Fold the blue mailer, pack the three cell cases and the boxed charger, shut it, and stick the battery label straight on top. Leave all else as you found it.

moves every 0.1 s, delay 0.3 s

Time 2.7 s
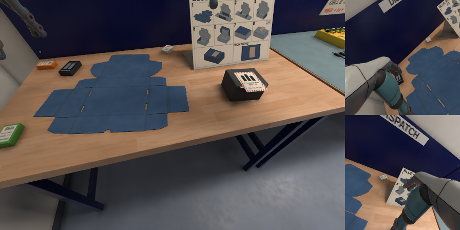C549 R527519382500600500505500600119t521487652i530630654m506630655e617517309 L396538352500600500495500400119t521513652i530370654m506370654e339560263

hold
R500498500 L500499500
R500495500e500495499 L500495500e500495499
R500490499e500489498 L500490499e499489498
R500485499e500484497 L500485499e499484497
R500482499e500481496 L500482499e500482498
R499477500e499476496 L500477500e500478498
R500475500e499474496 L500475500e501477500
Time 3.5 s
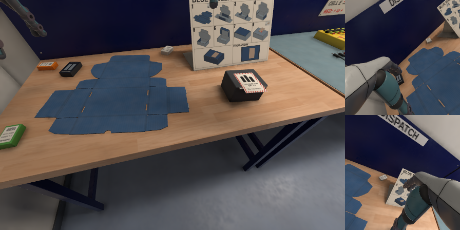C549 R527519382500600500505500600119t521487652i530630654m506630655e617516309 L396538352500600500495500400119t521513652i530370654m506370654e338559263

R500472500501500500500e498472496 L500472500501500500500e502475502
R500473499e499474496 L500472500e501476502
R500479499e499479497 L500479500e501481500
R500481500e499480497 L500482500e501481499
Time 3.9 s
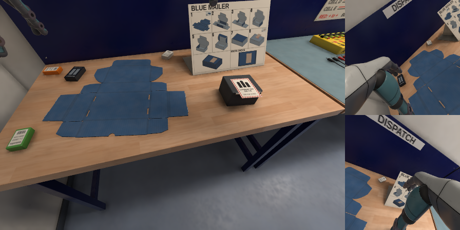C549 R527518385500600500505500600119t521487652i530630654m506630655e617514310 L397537355500600500495500400119t521513652i530370654m506370654e339558266

R500479501e499478497 L500480501e501480499
R500476500e499476497 L500477500e501478500
R500477499e499477497 L500478499e501478499
R500478499e499476496 L500477499e501478499
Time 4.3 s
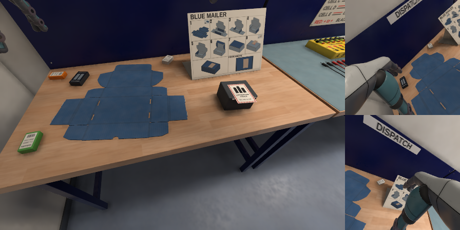C549 R527517386500600501505499600119t521487652i530630654m506630655e617514311 L397536356500600501495501400119t521513652i530370654m506370654e339559268

R500477500e499475496 L500476500e501477500
R500477500e499476496 L500477500e501478500
R500480500e500478496 L500480500e500479498
R500480500e500478496 L500480500e501480498
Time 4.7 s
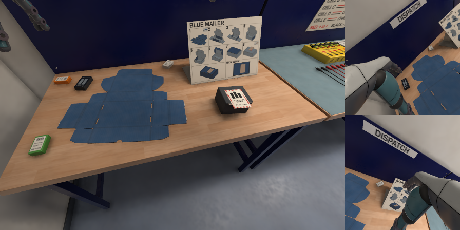C549 R527517389500600501505499600119t521487652i530630654m506630655e616512311 L397536359500600501495501400119t521513652i530370654m506370654e340558270

R501477500e500476495 L500477500e501478498
R500474499e499473495 L500475499e501476498
R500476499e499474494 L500477499501500500500e501477497
R500478499501500500500e500475494 L500478499e501478496
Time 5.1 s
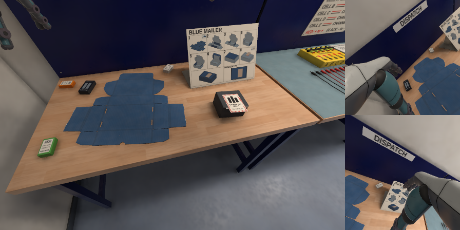C549 R527517391500600501505499600119t521487652i530630654m506630655e616512312 L397536361500600501495501400119t521513652i530370654m506370654e341559272

R500478499e500475493 L500478500e501476496
R500476500e499473493 L500477500e501475496
R500476500e498473492 L500477500e501476496
R500478499e498474492 L500478499e502476496
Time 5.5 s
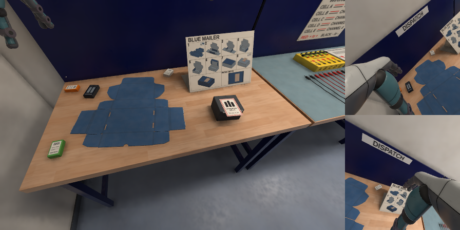C549 R527518394500600501505499600119t521487652i530630654m506630655e616512313 L397537365500600502495502400119t521513652i530370654m506370654e341559275

R500478499e498474491 L500478499e502476494
R500478499e498472489 L500477499e502475493
R500477500e497471488 L500477500e503475493
R500477499e496470487 L500478500e503475493
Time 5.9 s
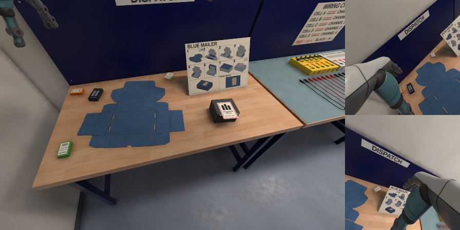C549 R528519399500600502505498600119t521487652i530630654m506630655e615511315 L397538370500600502495502400119t521513652i530370654m506370654e342560278

R500481500e495473487 L500481500e504477493
R500486501e494476486 L500484501e505480492
R500491502500500500500e493479485 L500489501e505482490
R500496503e494485488 L500494502499500500500e504487493
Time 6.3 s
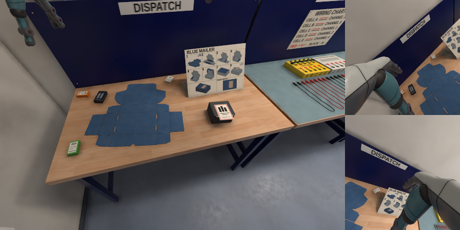C549 R528521408500600502505498600119t521487652i530630654m506630655e613511319 L398540378500600502495502400119t521513652i530370654m506370654e344562284

R501502503499500500500e496494494 L500501502e504495498
R500508504 L501506503499500500500
R500502503
hold
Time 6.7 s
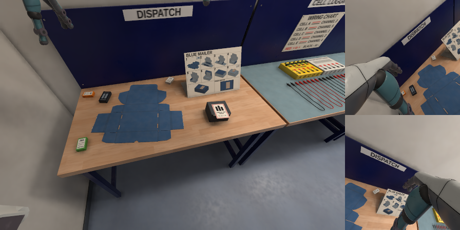C549 R529525418500600501505499600119t521487652i530630654m506630655e612513324 L398544388500600501495501400119t521513652i530370654m506370654e346564291

hold
hold
R500497498500500500500 L500498498
R500498500 L500501503
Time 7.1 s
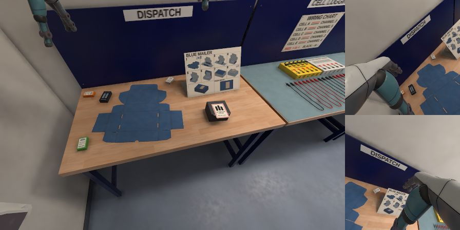C549 R529528420500600500505500600119t521487652i530630654m506630655e611514324 L398547390500600500495500400119t521513652i530370654m506370654e347566292

L500505510500501500500
L500510518500502499500e509509510
L501514525500502499500e513514514
L502521531500502499500e517518517
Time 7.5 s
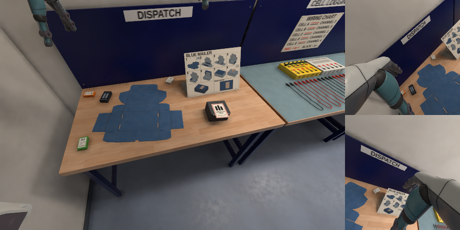C549 R529528420500600500505500600119t521487652i530630654m506630655e611514325 L398547391500600500495500400119t521514652i530370654m506370654e348566293

L503528537500503499500e520521518
L504536541500503499500e523525519
L505543544500503499500e526527519
L507552545500503500500e530531519
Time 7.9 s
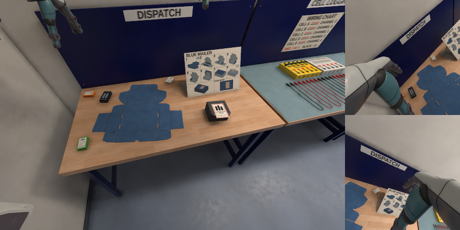C549 R529528420500600500505500600119t521487652i530630654m506630655e611514325 L399554401502600499492500400119t521514652i530370654m506370654e354573300

L509559545500504500500e533532518
L511566542499504501500e535533517
L513571538498504502500e537533515
L516575533497504502500e538533513
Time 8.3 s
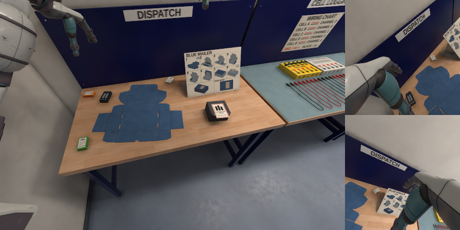C549 R529527420500600500505500600119t521487652i530630654m506630655e611514325 L401573419504600498487498401119t521514652i530370654m506370654e367585308

L519575528497505503500e538531510
L520575522497505503500e536530507
L520571516498505503500e533527505
L520565511498504503500e530524503
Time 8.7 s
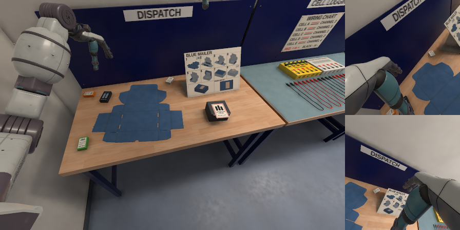C549 R529527420500600500505500600119t521487652i530630654m506630655e611514325 L407603434503600492480493402119t521514652i530370654m506370654e382597314

L518556507498504503500e527520502
L516546504498503503500e522516501
L512535501498503502500e516512500
L508521500e510508500
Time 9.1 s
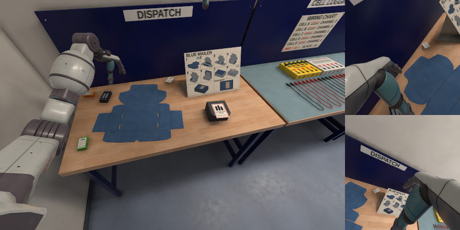C549 R529527420500600500505500600119t521487652i530630654m506630655e611513325 L415631440499599487474488404119t521514652i530370654m506370654e395607316

L504509500500501501500
hold
hold
hold
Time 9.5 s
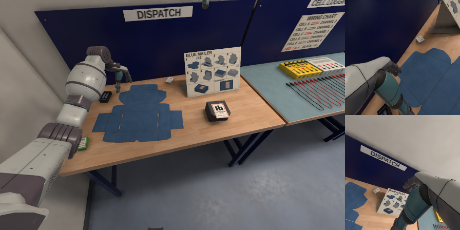C549 R529527419500600500505500600119t521487652i530630654m506630655e611513325 L419644441496599485471484406119t521514652i530370654m506370654e400610316

hold
B495502503
B483506511
B468511521
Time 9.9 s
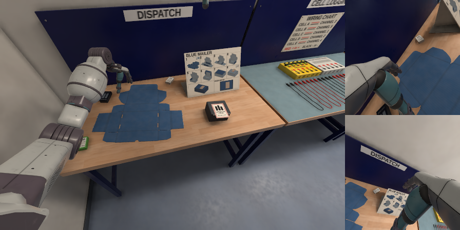C549 R529527420500600500505500600119t521487652i530630654m506630655e611514325 L420644441495599485471484406119t521514652i530370654m506370654e400611316

B456514528
B452515529
L497496495 B457514526
B471510518
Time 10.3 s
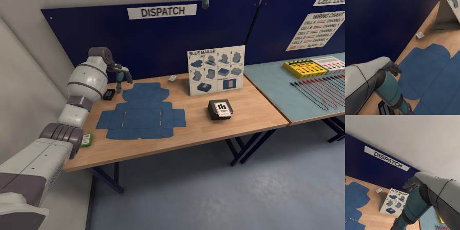C549 R529529419500600499505501600119t521487652i530630654m506630655e608513321 L419645440495599484471483406119t521514652i530370654m506370654e397610310

B488504508
hold
hold
hold
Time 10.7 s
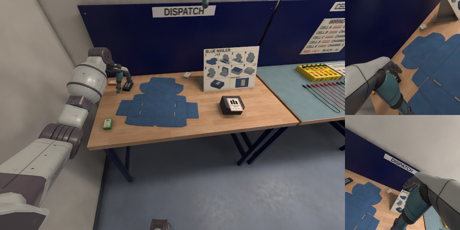C548 R529526420501600501505499600119t521486652i530630654m506630655e613514328 L420643442496599486471486405119t521514652i530370654m506370654e402611319

hold
hold
hold
hold
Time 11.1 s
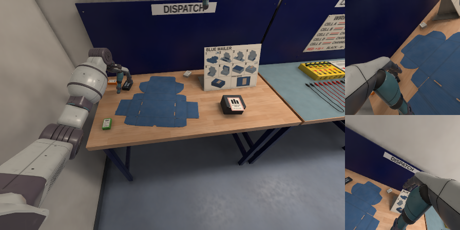C549 R529528419500600499505501600119t521486652i530630654m506630655e610513323 L419645440495599484471484406119t521514652i530370654m506370654e399610314

hold
hold
R500500499 L500500500
R498499497
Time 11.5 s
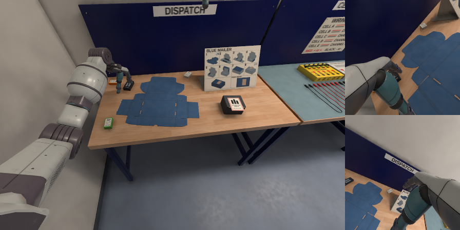C549 R529527420500600500505500600119t521486652i530630654m506630655e612514326 L420644441495599485471484406119t521514652i530370654m506370654e400611317

R497502498500500501500
R494505500499500504500
R491509501498499506500e502505500 L500501501
R487512501497499509500e502506500
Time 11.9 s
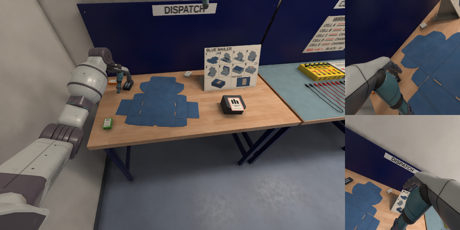C549 R529528420500600500505500600119t521486652i530630654m506630655e611514325 L420644441495599485471484406119t521514652i530370654m506370654e400611316

R483513499497499512500e503508500
R478514496496499514500e504511500
R475515495495499517500e505513501
R472516494494500520500e506516500
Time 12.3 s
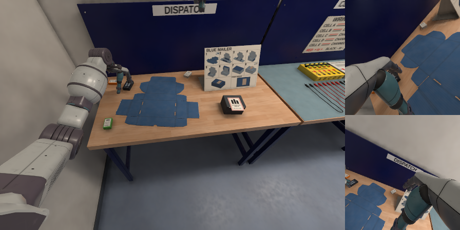C549 R525531419492600497504503600119t521486652i530630654m506630655e612516325 L419645441495599485471484406119t521514652i530370654m506370654e400611316

R470516494493501523500e507518500
R467513492491501525500e507519499
R466512491489502528500e507522499
R466508490487504530500e508524498
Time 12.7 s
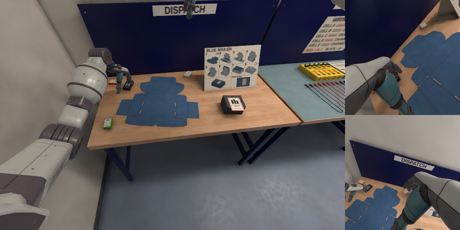C549 R512538417466594489501512599119t521486652i530630654m506630655e614522325 L419645441495599485471484406119t521514652i530370654m506370654e400611316

R468504490484506532500e508524497
R470501492482507534500e509527497
R475497495480508536500e510528496
R480493498477510538500e510529495
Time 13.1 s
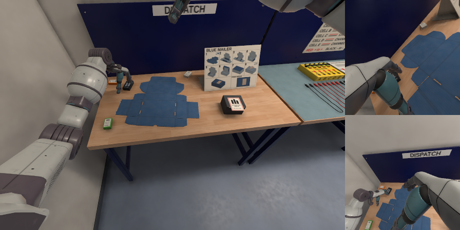C549 R496540413433571478498528596119t521486652i530630654m506630655e616531325 L419644441495599485471484406119t521514652i530370654m506370654e400611316

R487489503475512539500e510530493
R495488509472513539500e510531493
R504491515469515539500e510532492
R513496522467516540500e510533491
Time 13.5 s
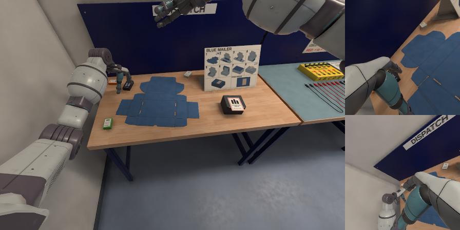C549 R486538410408530473490549587119t521486652i530630654m506630655e619539324 L419645440495599485471484406119t521514652i530370654m506370654e400611316

R523499528466518540500e510532488
R534509534463519540500e510532487
R542521537462520540500e510532487
R549536539461521539500e509532486
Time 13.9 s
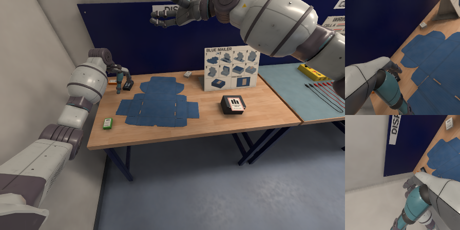C549 R487530418407463499470573561119t521486652i530630654m506630654e624554319 L419644441495599485471484406119t521514652i530370654m506370654e400611316

R554550538460522539500
R558562533459523538500
R559578527458524537500e508528484
R555589519457525536500e505529486
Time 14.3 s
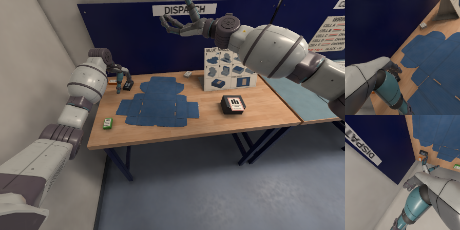C549 R507539436445434551441574532119t521486652i530630654m506630654e627567314 L419645441495599485471484406119t521514652i530370654m506370654e400611316

R540600512456525538500e494532492
R514599508457523540500e480535502
R485587505462520539500e466536511
R466573502468516535500e460534515
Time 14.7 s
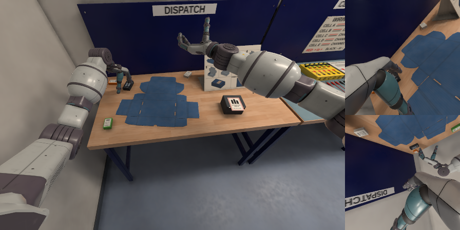C549 R532573448499464593416550519119t521486652i530630654m506630654e629579309 L419644441495599485471484406119t521514652i530370654m506370654e400611316

R459560500473514532500e458530514
R459554496474514530500e459528512
R464553492473516530500e460526509
R476550490472521530500e464523507
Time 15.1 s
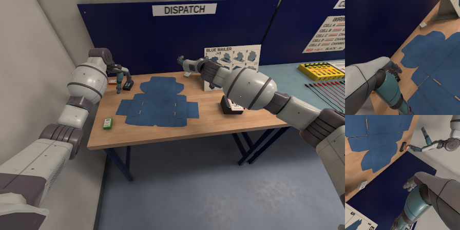C549 R527609450528521594404512526119t521486652i530630654m506630654e614592313 L419644441495599485471484406119t521514652i530370654m506370654e400611316

R495540492471525528500e473517504
R514530493472527525500e484510502
R528520494475527521500e493504501
R533512493478525517500
